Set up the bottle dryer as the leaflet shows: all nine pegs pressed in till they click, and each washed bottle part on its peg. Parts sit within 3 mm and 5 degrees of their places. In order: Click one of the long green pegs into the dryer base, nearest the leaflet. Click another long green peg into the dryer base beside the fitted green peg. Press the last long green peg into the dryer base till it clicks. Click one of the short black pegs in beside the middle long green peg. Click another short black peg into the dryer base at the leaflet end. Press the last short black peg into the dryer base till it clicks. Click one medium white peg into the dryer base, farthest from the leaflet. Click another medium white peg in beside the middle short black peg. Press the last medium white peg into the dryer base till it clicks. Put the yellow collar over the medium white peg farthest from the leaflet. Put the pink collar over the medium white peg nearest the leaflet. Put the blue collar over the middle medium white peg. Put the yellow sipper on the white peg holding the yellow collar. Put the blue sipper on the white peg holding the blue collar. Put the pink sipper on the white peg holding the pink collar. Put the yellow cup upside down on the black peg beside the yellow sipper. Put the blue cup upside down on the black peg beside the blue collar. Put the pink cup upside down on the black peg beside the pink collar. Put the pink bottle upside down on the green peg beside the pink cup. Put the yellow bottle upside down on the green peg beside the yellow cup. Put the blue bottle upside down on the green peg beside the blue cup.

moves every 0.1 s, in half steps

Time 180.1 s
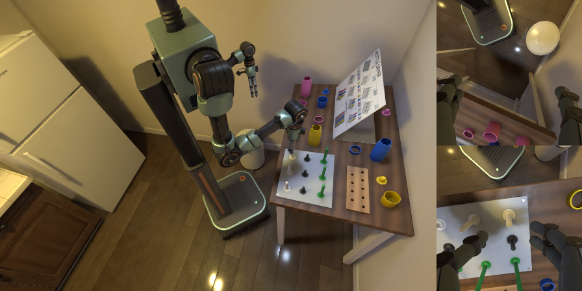C551 R543719407499600502539499592060t500461646i512538647m488537647e470671373 L505712515500599485504515599126t500575645i512426647m488426647e434671496

R499492502497488501500t500497500 L436508522523516502500
R498494499497490501500i500503500m500503500 L448506515519514502500
R498496499497492501500t500498500 L461504512513510502500
R498498499497494501500 L471502510509508500500
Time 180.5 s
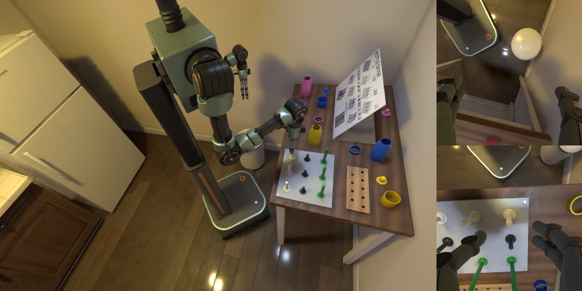C551 R543718407499600500533501595065t500459646i512540647m488540647e471671375 L496714519498600496512504599126t500575645i512426647m488426647e423671494

L484500506
R497498501 L493498501502500501500
L498498499
hold
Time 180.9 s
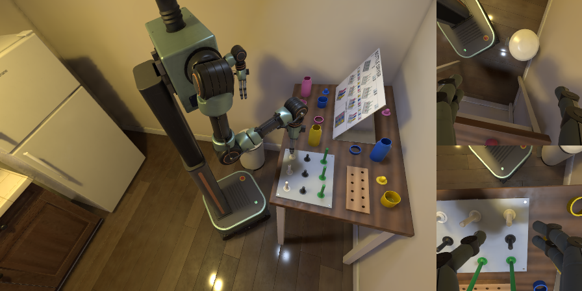C551 R543718407498600499531501595065t500458646i512541647m488541647e471671376 L494714520498600499514502599126t500575645i512426647m488426647e421671493

hold
R498498499
L496498498
hold
L496498498
hold
